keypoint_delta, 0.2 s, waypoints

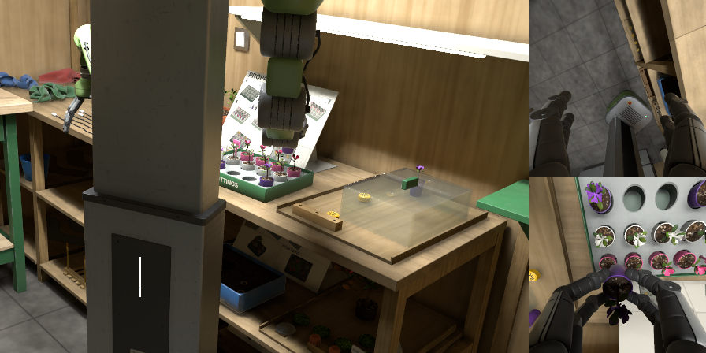R 109 484 1742, 9 99 10, -75 0 66, 19, tips 19 -17 146, 18 18 146, -18 18 146, -18 -19 146. L -480 492 1730, 0 100 0, 94 0 35, 126, tips 18 74 147, 18 -74 147, -18 -74 147, -18 74 147. Base. Camera 1473, 3 33 94, 100 -8 0

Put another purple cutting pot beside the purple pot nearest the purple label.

R457501493486500509508500489t499510496i500484494m500486495r500515494 L500500500500500500500500500 B500500500
